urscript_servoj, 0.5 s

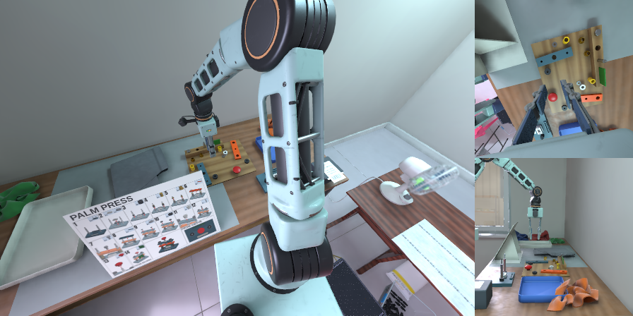R joints 3 30 25 103 -16 51 -71, 492 135 200, -1 -1 -100, 98 19 -1, 36. Torso joints 406. Base. Camera -5 119 736, 62 -13 -78, -21 -98 0
servoj([0.0589, 0.5179, 0.4439, 1.8057, -0.2848, 0.8911, -1.2421])
rq_move(189)
set_torso([0.406])
set_base([0.000, 0.000, 0.0000])

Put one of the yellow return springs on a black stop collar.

servoj([-0.1353, 0.7161, 0.4172, 1.5549, -0.3396, 0.9414, -1.0967])
rq_move(194)
